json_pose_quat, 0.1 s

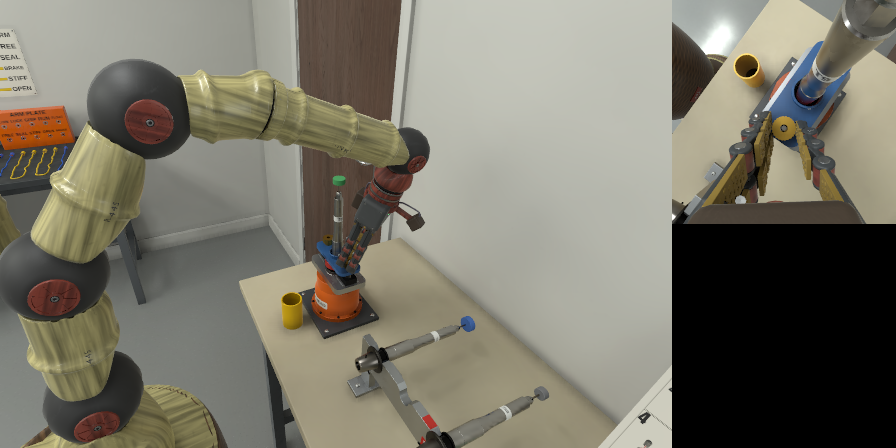R 540 55 1013, -17 30 -94, 86 51 1, 26. Camera 130 -501 1506, 47 72 -51, 84 -54 2
{"arm": {"position": [0.540, 0.055, 1.013], "rotation": [0.149, -0.489, -0.855, -0.089], "gripper": 0.026}}

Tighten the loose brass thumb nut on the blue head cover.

{"arm": {"position": [0.537, 0.054, 1.013], "rotation": [0.128, -0.668, -0.724, -0.115], "gripper": 0.000}}
